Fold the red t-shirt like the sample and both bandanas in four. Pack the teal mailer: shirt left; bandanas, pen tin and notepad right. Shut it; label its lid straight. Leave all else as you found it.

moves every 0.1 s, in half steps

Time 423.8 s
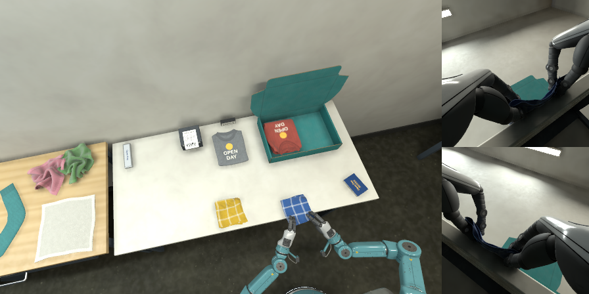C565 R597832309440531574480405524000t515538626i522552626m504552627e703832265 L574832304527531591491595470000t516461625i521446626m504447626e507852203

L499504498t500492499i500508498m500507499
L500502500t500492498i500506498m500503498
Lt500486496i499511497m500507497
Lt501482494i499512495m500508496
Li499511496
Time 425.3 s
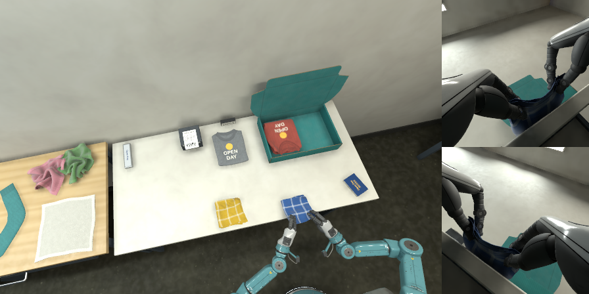C565 R596826309442536573478407528000t515537626i521552626m504552626e703829266 L574826305529536589490593466000t515462627i522449626m505449627e503848208

R499476503491504495500 L500476504490504502500
R499480503492502497500i499492497 L499482503492504501500t501479493
R499486503495502498500t501514496m500495498 L499486503494504500500
hold
R498498501499500498500i500491497 Lm500508496
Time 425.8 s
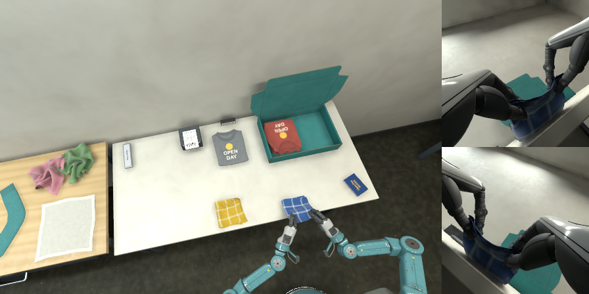C565 R596822310445541573476409533000t515538626i521552626m503551627e702826269 L574822305531541586488591461000t515462627i522449626m505449627e498842212

R500500500
Rt501515496
Rm501495497
Rt501516495
Ri498491497
Rt501516495
hold
Rt501517495
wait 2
Ri499490496m501494497
hold
Rt501517494
Ri499489496
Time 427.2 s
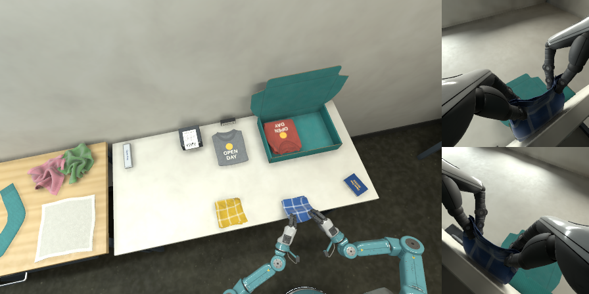C565 R596822310445541572476409533000t515538626i521552626m505552626e702826269 L574822305531541586488591461000t515463627i522449626m504449627e498842212

Rt501518494
R499494503500502500500 L500494500498500501500
R499484507495504498500 L500482504494502500500
R497468510489506494500e488468524 L498468512487504501500
R494452513485510489500i498489496e479450534 L498454516480508504500
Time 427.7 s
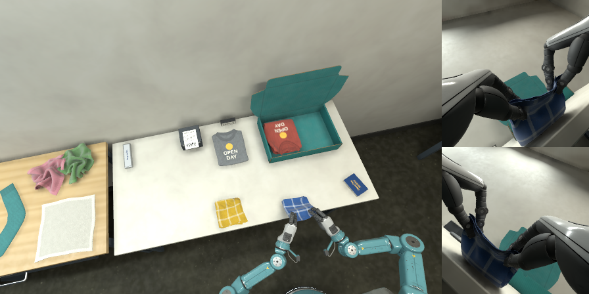C565 R596818311449547572474412539000t515538626i522551626m505551626e701823271 L574818307533546582487588455000t515463627i522449626m504449627e496837216

R493440516480512487500e472442537 L497442519475510503500
R496434517477512486500e468436539 L497434519474510504500
R495434515477512486500t502519494e467432537 L497434519472508505500
R496434517478510487500e464430529 L497434519472508505500
R498432516476510488500 L498432516473508502500
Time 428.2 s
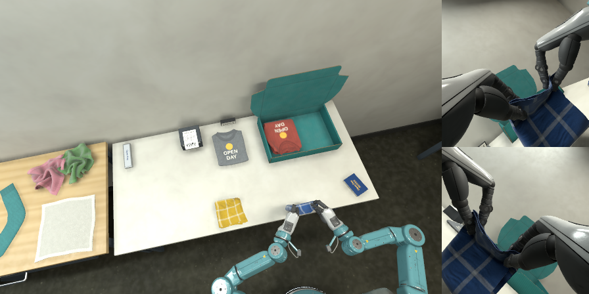C565 R595801316463566565469425558000t514537626i521551626m505551626e693806280 L573801311537566566479575437000t515462627i522449626m504449627e489811229

R497434514476510488500 L498432516473508502500
R497432514476510488500 L500432515473508502500
R498432512477510490500 L501430513475506502500
R498434512479510491500e466432507 L503434512477504501500
R500436511482508492500 L500436511479504502500
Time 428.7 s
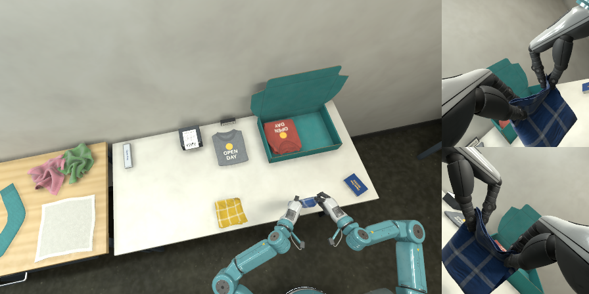C565 R595784319475581552469442575000t514537626i521551626m505551626e683789284 L573784314538579547474558423000t515462627i522449626m504449627e491790235

R501442508483506494500 L501442508481504501500
R500454504487506494500 L502454506486504502500
R500470504491504495500 L501470504490502502500e511468506
R501486502 Le505482502
L500496500
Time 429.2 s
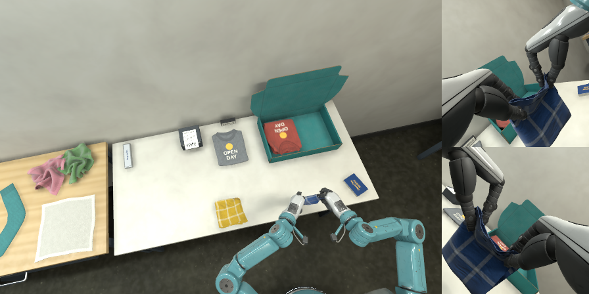C565 R595775319480587545469450581000t514538626i521551626m505551626e678779284 L573775315538584538472550418000t515462627i522449626m504449627e495781239

L500500500
hold
hold
hold
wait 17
B501499500
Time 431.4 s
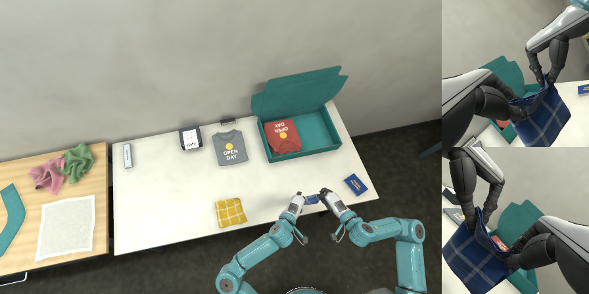C565 R595775319480587546470450581000t514538626i521551626m505551626e678779284 L573775315538584539472550418000t515462627i522449626m504449627e495781239

B506495500
B515489500
B524483501
B531477501
R501500502 B538471501
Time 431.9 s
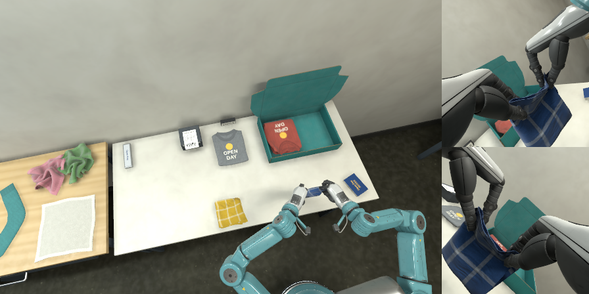C565 R600775330480587546469450581000t514538626i521551626m505551626e683779295 L578775326538584539472550418000t515462627i522449626m504449627e500781249

B544467501
B548464501
B550463501
B552462501
B552461501
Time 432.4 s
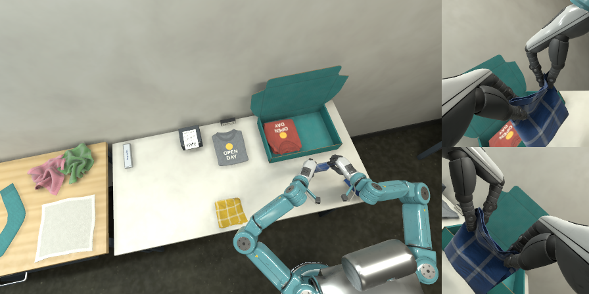C565 R614775360479587546469450581000t514538626i521551626m505551626e697779326 L592775356538584539472550418000t515462627i522449626m504449627e515781279

B550462501
B547464501
B544467501
B538472501
B532477501
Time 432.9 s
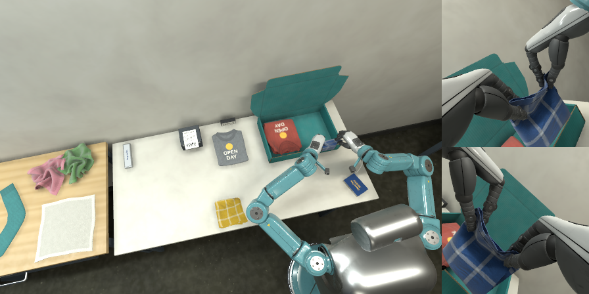C565 R627776390479587545469450581000t514538626i521551626m505551626e710779355 L606776385538584539473550418000t515462627i522449626m504449627e528781308

B524482501
B516488500
B507494500
hold
hold
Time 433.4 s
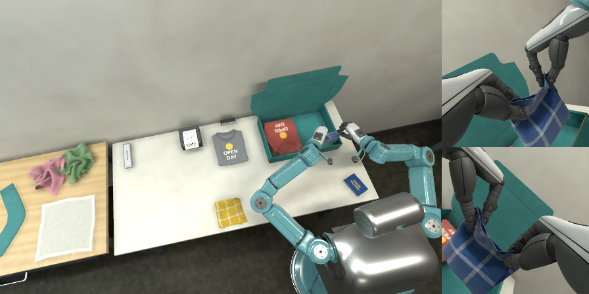C565 R631775398479587545469450581000t514538626i521551626m505551626e714779364 L609775394538584539473550418000t515462627i522449626m504449627e532781316

hold
hold
hold
hold
L500500500
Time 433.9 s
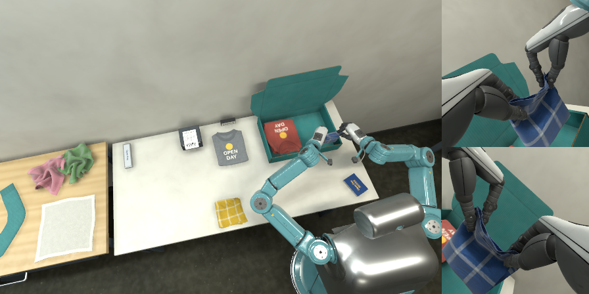C565 R631775398479587545469450581000t514538626i521551626m505551626e714779364 L609775393538584539473550418000t515462627i522449626m504449627e532781316

hold
hold
hold
hold
hold
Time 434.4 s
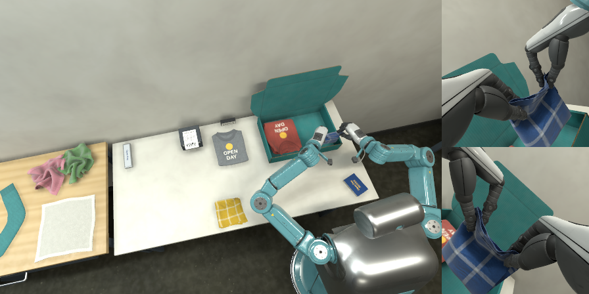C565 R631775398479587545469450581000t514538626i521551626m505551626e714779364 L609775393538584539473550418000t515462627i522449626m504449627e532781316

hold
R500500511 L498500512
R499502524503500501500 L497502525502500499500
R496506538 L496504538
R495506547503502501500 L495506547504500499500
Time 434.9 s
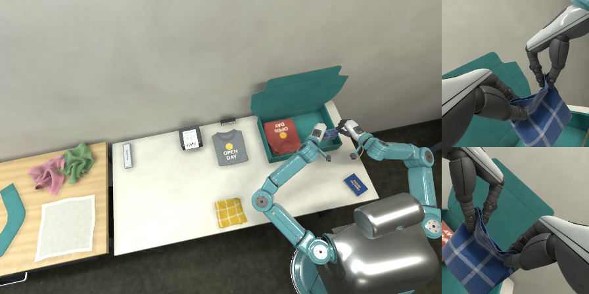C565 R631776404479586546469449580000t514538626i521551626m505551626e714781364 L609776399538583540473551418000t515462627i522449626m504449627e534782318

R495508552505502502500 L493508552506500498500
R495510556505502502500 L492510555
R495512556505502502500 L493512557504500499500
R496514555505502502500 L493514557506500498500
R496516553505502502500e496508501 L492514555506500498500
